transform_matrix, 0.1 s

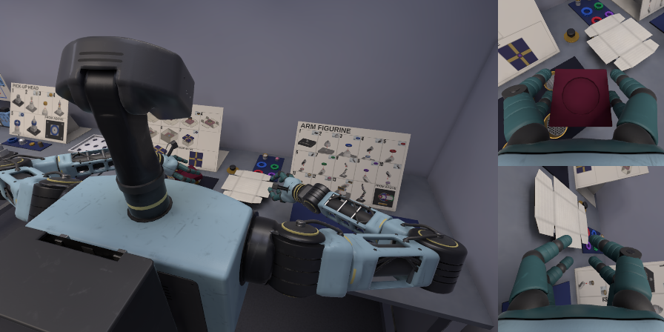R 532 -135 126, 65 64 -42, 61 -10 79, 23, tips 19 -20 131, 19 20 131, -19 20 131, -19 -20 131. L 527 214 128, 62 -45 -64, -59 -81 0, 82, tips 19 49 131, 19 -49 131, -19 -50 131, -19 49 131. Base. Camera -193 -232 720, 79 22 -57, 27 -96 0
right matrix: -0.459 0.611 0.645 0.532 0.766 -0.096 0.635 -0.135 0.450 0.786 -0.424 0.126; gripper: 0.023; thumb: 0.019 -0.020 0.131; index: 0.019 0.020 0.131; middle: -0.019 0.020 0.131; ring: -0.019 -0.020 0.131
left matrix: 0.519 -0.589 0.619 0.527 -0.378 -0.808 -0.452 0.214 0.766 0.001 -0.642 0.128; gripper: 0.082; thumb: 0.019 0.049 0.131; index: 0.019 -0.049 0.131; middle: -0.019 -0.050 0.131; ring: -0.019 0.049 0.131
base: 0.000 0.000 0.000

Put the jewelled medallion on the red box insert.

right matrix: -0.453 0.609 0.651 0.531 0.768 -0.106 0.632 -0.137 0.454 0.786 -0.420 0.126; gripper: 0.026; thumb: 0.019 -0.024 0.131; index: 0.019 0.024 0.131; middle: -0.019 0.024 0.131; ring: -0.019 -0.024 0.131
left matrix: 0.513 -0.603 0.611 0.529 -0.387 -0.798 -0.463 0.210 0.766 0.001 -0.643 0.128; gripper: 0.081; middle: -0.019 -0.030 0.131; ring: -0.019 0.030 0.131
